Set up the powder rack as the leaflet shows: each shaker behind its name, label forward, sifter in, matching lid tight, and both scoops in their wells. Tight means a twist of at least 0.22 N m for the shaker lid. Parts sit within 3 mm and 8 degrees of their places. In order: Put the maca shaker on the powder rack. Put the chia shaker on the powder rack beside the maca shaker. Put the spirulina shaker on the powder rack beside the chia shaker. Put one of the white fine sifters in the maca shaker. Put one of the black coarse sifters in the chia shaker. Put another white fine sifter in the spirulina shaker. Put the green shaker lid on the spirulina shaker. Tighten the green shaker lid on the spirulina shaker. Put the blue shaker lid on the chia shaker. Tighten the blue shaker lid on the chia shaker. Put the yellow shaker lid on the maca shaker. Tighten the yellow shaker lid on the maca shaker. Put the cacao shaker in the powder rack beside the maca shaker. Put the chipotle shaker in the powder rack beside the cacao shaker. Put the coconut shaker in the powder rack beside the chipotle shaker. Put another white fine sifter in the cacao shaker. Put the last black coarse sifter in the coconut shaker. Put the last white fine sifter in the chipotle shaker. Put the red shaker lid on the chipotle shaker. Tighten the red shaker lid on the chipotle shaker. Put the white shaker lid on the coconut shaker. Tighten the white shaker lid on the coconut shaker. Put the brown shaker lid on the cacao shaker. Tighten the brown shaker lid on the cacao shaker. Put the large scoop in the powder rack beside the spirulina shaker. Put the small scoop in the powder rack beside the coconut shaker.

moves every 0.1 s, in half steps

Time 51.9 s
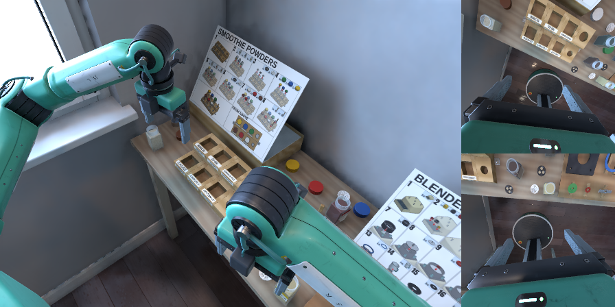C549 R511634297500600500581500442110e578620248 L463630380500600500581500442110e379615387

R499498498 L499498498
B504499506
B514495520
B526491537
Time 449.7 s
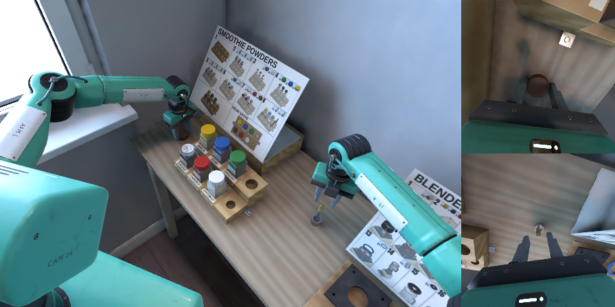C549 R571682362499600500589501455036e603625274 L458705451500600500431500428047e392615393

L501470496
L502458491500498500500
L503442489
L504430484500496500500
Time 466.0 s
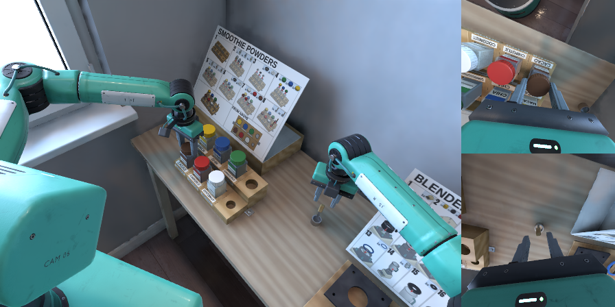C549 R571682362500600500589501455036e603625274 L468682412500600500424500565046e379608392

L500502500500592500500
L498502499502590499500
L498502499502590499500
L499502498500592500500
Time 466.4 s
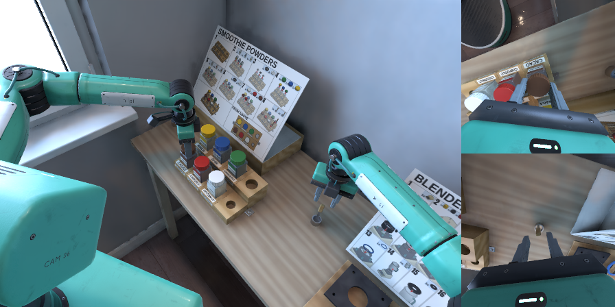C549 R571682362500600500589501455036e603625274 L469683412500600500491500600046e379610392

L500502500500592500500
L499502498502592499500
L498502499502592499500
L500502500500592500500
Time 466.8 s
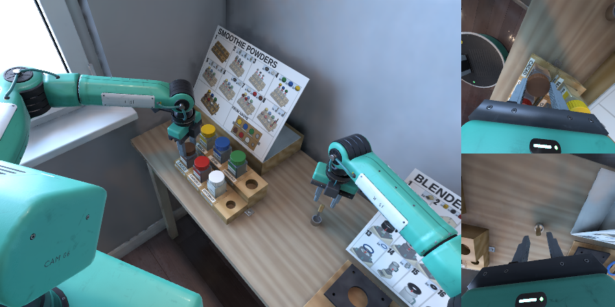C549 R571682362500600500589501455036e603625274 L468683412500600500558500582046e379611392

L500500500500592500500
L499502498502592499500
L499502498501592498500
L499500498499592498500
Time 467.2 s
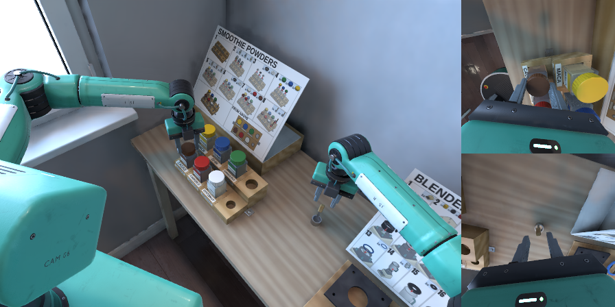C549 R571682362500600500589501455036e603625274 L468683412500600500594500534046e378612392

L499502498500592500500
L499502498502590499500
L499502498502590499500
L499502498500592500500
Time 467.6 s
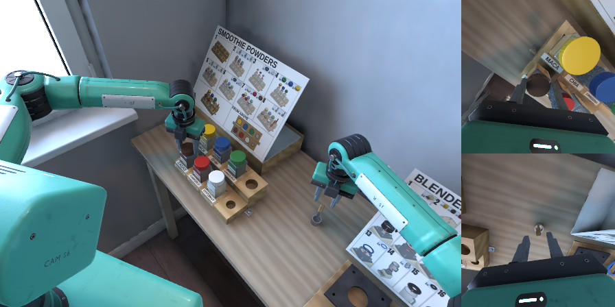C549 R571682362500600500589501455036e603625274 L469683412500600500590500457046e378613392

L499500498500590500500
L499502498500578500500
L499502498500560500500
L498502499500536500500
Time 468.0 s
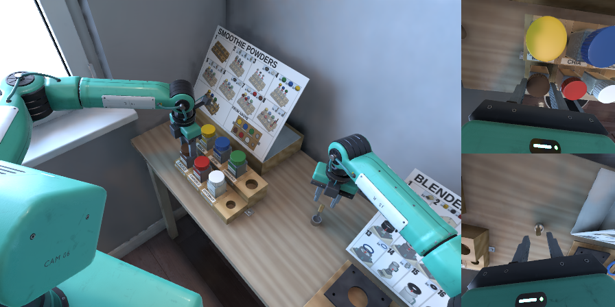C549 R571682362500600500589501455036e603625274 L469683412500600500559500419046e378614392

hold
hold
L499502498500500500510
hold
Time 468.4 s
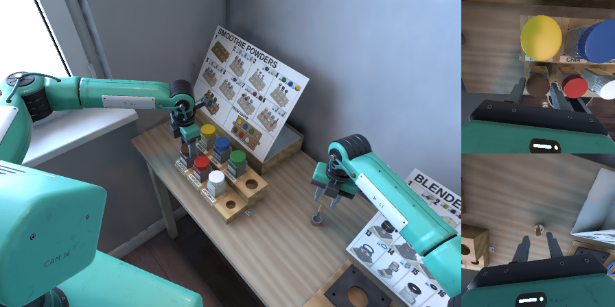C549 R571682362500600500589501455036e603625274 L469683412500600500553500415053e378614392

hold
hold
L498496499
L498496499500486500500
L498496499500466500500
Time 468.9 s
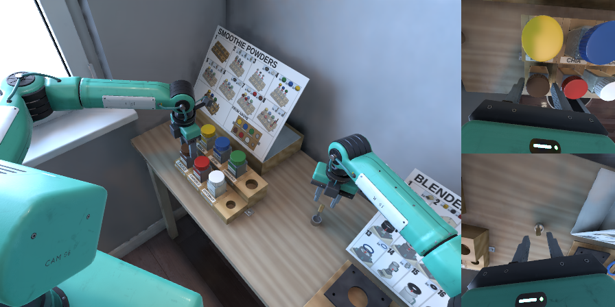C549 R571682362499600500589501455036e603625274 L469683412500600500554500416056e378614392

L498496499499442498500
L498498499499418498500
L498498499500406500500
L498498499500404500500e506496500
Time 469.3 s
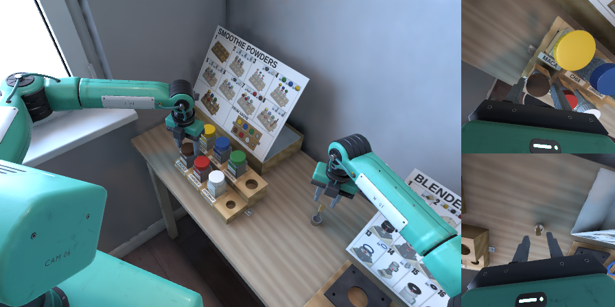C549 R571682362500600500589501455036e603625274 L469683412500600500592500462056e378615392

L498498499500404500500
L498498499500402500500
L498500499500404500500
L498500499500404500500
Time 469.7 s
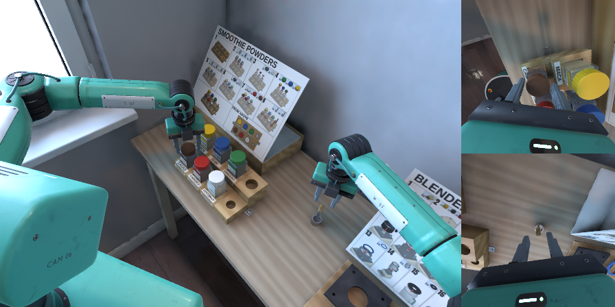C549 R571682362499600500589501455036e603625274 L469683412500600500594500534056e378614392

L499498498500402500500
L499498498500404500500e504496501
L499498498500402500500
L498498499500402500500
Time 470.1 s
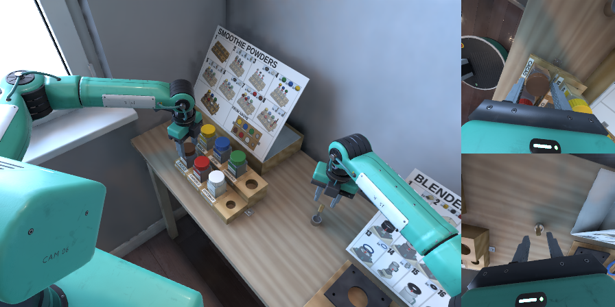C549 R571682362499600500589501455036e603624274 L469683412500600500554500584056e379613393

L498500499500416500500
L498498499502436499500
L499498498502460499500
hold
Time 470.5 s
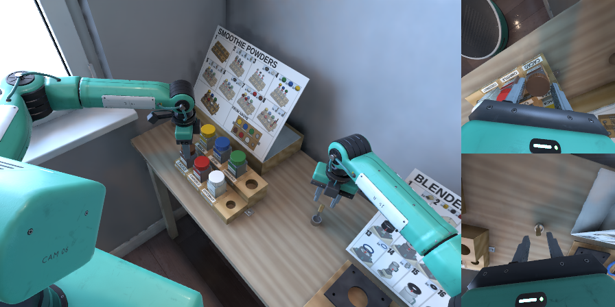C549 R571682362499600500589501455036e603624274 L469683412500600500500500600056e378614393

hold
L498500499499500498495
hold
hold
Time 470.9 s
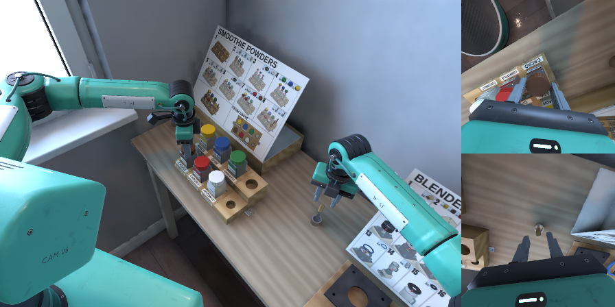C549 R571682362499600500589501455036e603624274 L469683412501600500496500600051e378614392

L498498499500500500495
hold
L498498499500500500495
hold
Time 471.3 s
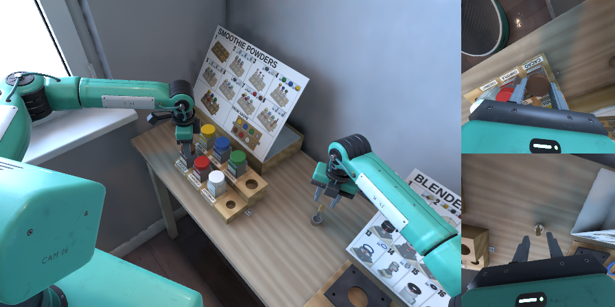C549 R571682362499600500589501455036e603624274 L469683412501600500496500600047e378614392

hold
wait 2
L498498499500504500500
L498498499500516500500
L498500499500532500500
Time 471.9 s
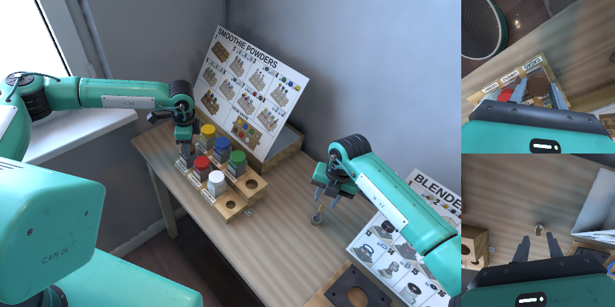C549 R571682362499600500589501455036e603624274 L469683412501600500505500600047e378614392

L498502499500556500500
L498502499500576500500
L498502499500582500500
L498502499500580500500
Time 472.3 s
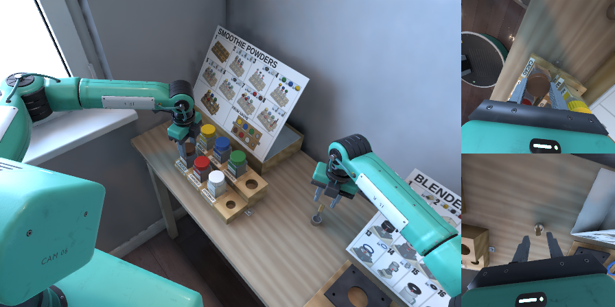C549 R571682362499600500589501455036e603624274 L469683412501600500557500582047e378615392

L498502501500568500500
L498502501500554500500
L498500501502540499500
L498500501502532499500
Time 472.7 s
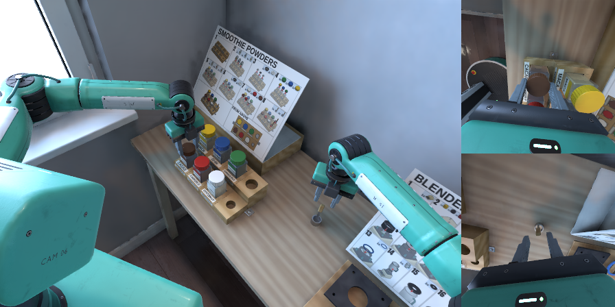C549 R571682362499600500589501455036e603624274 L469683412500600500582500558047e378615392

L498500501502528499500
L498502501502528499500
L498500501500528500500
L498500501500528500500
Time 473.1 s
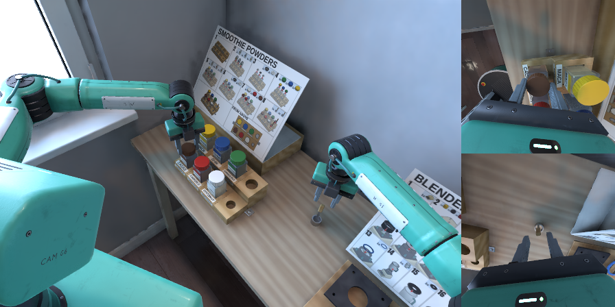C549 R571682362499600500589501455036e603624274 L469683412500600499593500536047e378616392

L498502501502526499500
L498500501502526499500
L498500501502528499500
L498500501502528499500
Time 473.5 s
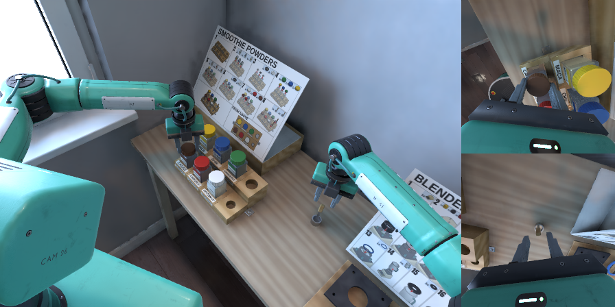C549 R571682362499600500589501455036e603624274 L469683412500600500599500516047e378616392

L498502501502528499500
L498500501500526500500
L498500501500520500500
L500500500502514499500
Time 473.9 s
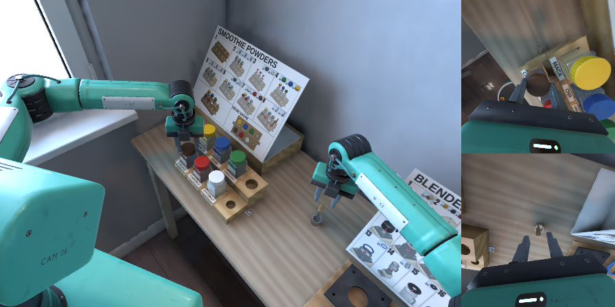C549 R571682362499600500589501455036e603624274 L469683412500600500600500500047e378616392

L500502500502510499500
L498500501500510500500
L498500501500510500500
L498500501500510500500
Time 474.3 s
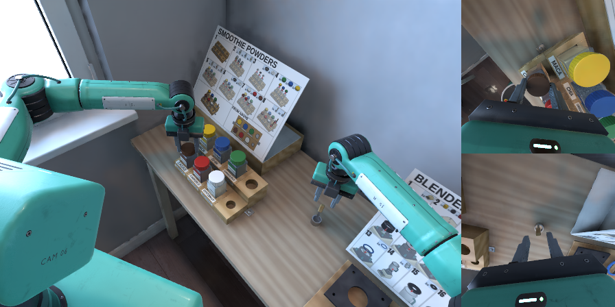C549 R571682362499600500589501455036e603624274 L469683412500600500600500493047e378616392

L498502501502510499500
L498498499500498500500
hold
hold
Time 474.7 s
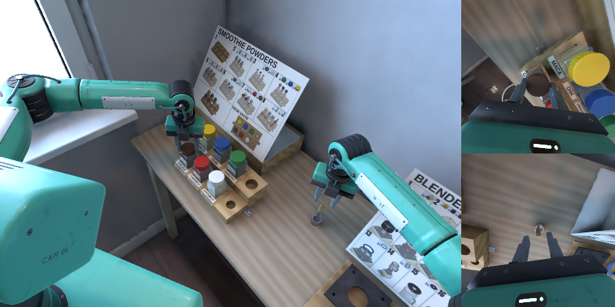C549 R571682362499600500589501455036e603624274 L469683412500600499600500493047e378616392

hold
hold
L498498499500500500515
L498498499500500500510
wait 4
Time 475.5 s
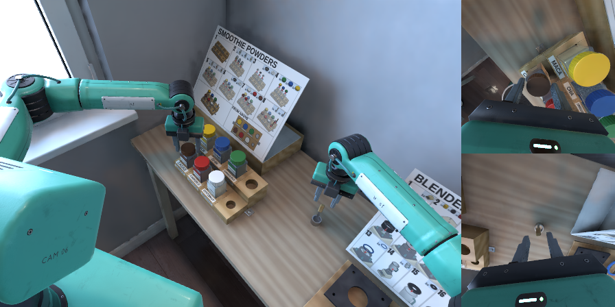C549 R571682362499600500589501455036e603624274 L468683412500600500600500493057e378616392

L498492501
L498482501500498500500
L498466501500496500500
L497454503500496500503
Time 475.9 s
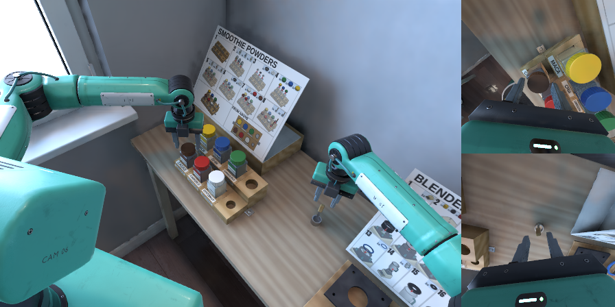C549 R571682362499600500589501455036e603624274 L468678413500600500600500495057e378614392

L490444517502490499500
L483442536502484499495
L477454559504478501500
L473472579504472501495
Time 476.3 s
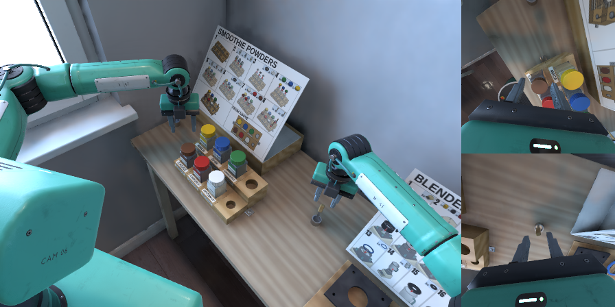C549 R571682362500600500589501455036e603624274 L465668423500600502600500509049e376609392

L471484587506470500500
L470490590506470500495
L471498587507472502500
L473506589507472502495
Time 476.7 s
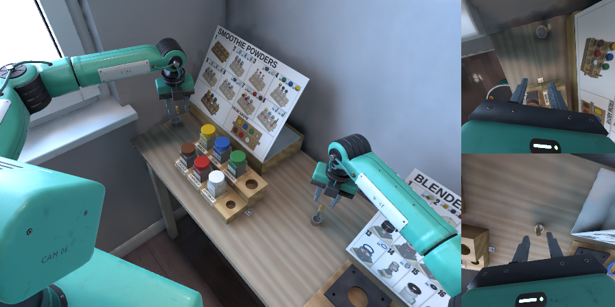C549 R571682362500600500589501455036e603624274 L459667443498600505595500531039e378608392

L475516588507472502500
L476524584507472502494
L480530576507474502500
L482532570505478503500
